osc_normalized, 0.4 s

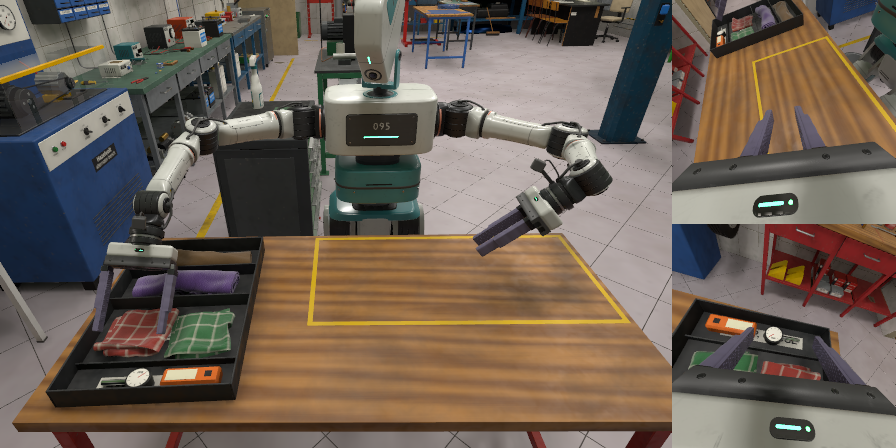R 716 -539 933, 75 -5 -66, 4 -99 12, 110. L 510 208 979, -4 -75 -66, -99 13 -9, 40. Base. Camera 1299 -106 1535, -85 -2 -53, -1 100 -2

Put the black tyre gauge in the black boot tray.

[-0.290, 0.105, 0.191, 0.023, 0.146, -0.013, -0.80, 0.000, 0.000, 0.000, 0.000, 0.000, 0.000, 0.37, 0.000, 0.000, 0.000]
